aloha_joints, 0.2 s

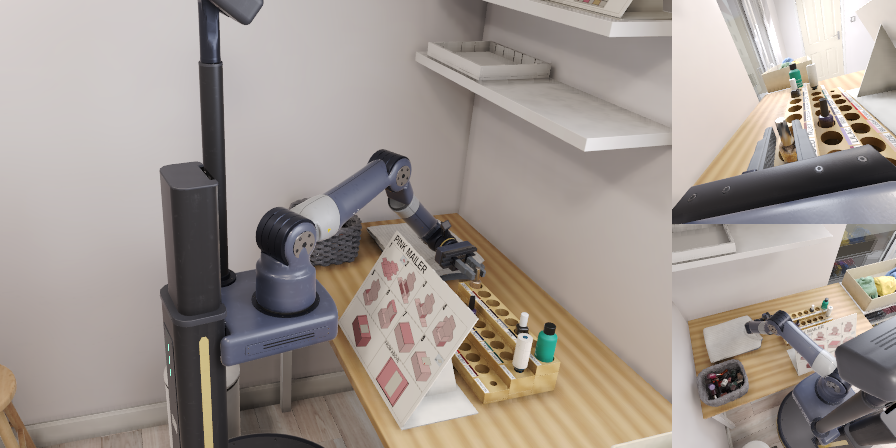R joints -19 83 50 -73 98 -45, 618 -26 122, 3 -99 -12, -100 -3 0, 26. Torso joints 534. Base. Camera -482 -1271 1034, 42 80 -44, 89 -45 4
[-0.339, 1.455, 0.867, -1.268, 1.710, -0.781, 0.23, 0.534, 0.000, 0.000, 0.000]

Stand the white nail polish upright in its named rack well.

[-0.343, 1.453, 0.865, -1.266, 1.713, -0.784, 0.23, 0.534, 0.000, 0.000, 0.000]
